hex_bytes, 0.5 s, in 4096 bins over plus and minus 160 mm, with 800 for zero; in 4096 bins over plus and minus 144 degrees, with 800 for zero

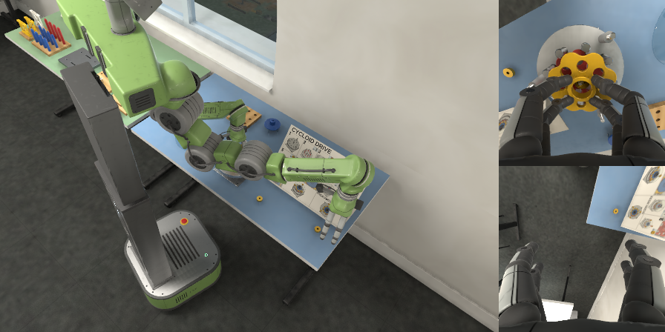R 315 1033 615, 0 100 0, 44 0 90, 126, tips 18 -74 147, 18 74 147, -18 74 147, -18 -74 147. L -12 1320 1155, -1 100 0, -45 0 89, 27, tips 19 21 146, 18 -22 146, -18 -20 145, -18 20 145. Base. Camera 1462, 3 78 63, 100 -4 0

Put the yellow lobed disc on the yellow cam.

8008008008008008000008008008008008008008008008008008008008278058D58157F87FBE88800800800800801800800800800800800800800800800
